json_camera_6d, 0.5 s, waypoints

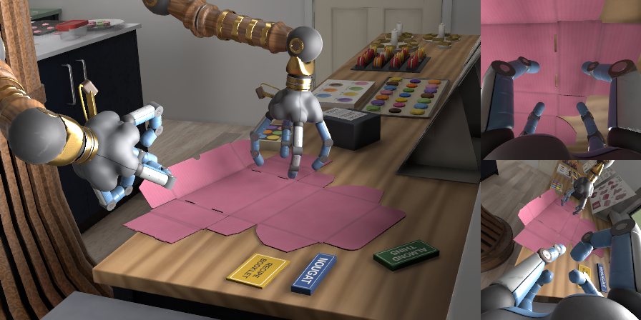R -163 1 1240, 46 13 88, 76 46 -46, 15, tips 0 0 178, 35 0 132, 0 34 132, -34 0 132. L 115 2 1651, -10 94 33, -7 -34 94, 116, tips 0 68 179, 68 0 179, 0 -68 179, -67 -1 179. Base. Camera 1411, -5 -94 -34
{"right": {"position": [-0.163, 0.001, 1.240], "rotation": [0.461, -0.880, -0.115, 0.759, 0.458, -0.464], "gripper": 0.015, "thumb": [0.000, 0.000, 0.178], "index": [0.035, 0.000, 0.132], "middle": [0.000, 0.034, 0.132], "ring": [-0.034, 0.000, 0.132]}, "left": {"position": [0.115, 0.002, 1.651], "rotation": [-0.992, -0.073, -0.103, -0.073, -0.337, 0.939], "gripper": 0.116, "thumb": [0.000, 0.068, 0.179], "index": [0.068, 0.000, 0.179], "middle": [0.000, -0.068, 0.179], "ring": [-0.067, -0.001, 0.179]}, "base": [0.000, 0.000, 0.000]}

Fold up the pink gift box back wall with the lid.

{"right": {"position": [-0.163, 0.001, 1.240], "rotation": [0.460, -0.880, -0.115, 0.759, 0.458, -0.463], "gripper": 0.014, "thumb": [0.000, 0.001, 0.179], "index": [0.035, 0.000, 0.132], "middle": [0.000, 0.034, 0.132], "ring": [-0.034, 0.000, 0.132]}, "left": {"position": [0.149, 0.003, 1.671], "rotation": [-0.991, -0.081, -0.108, -0.075, -0.338, 0.938], "gripper": 0.117, "thumb": [0.000, 0.068, 0.179], "index": [0.068, 0.000, 0.179], "middle": [0.000, -0.068, 0.179], "ring": [-0.067, -0.001, 0.179]}, "base": [0.000, 0.000, 0.000]}
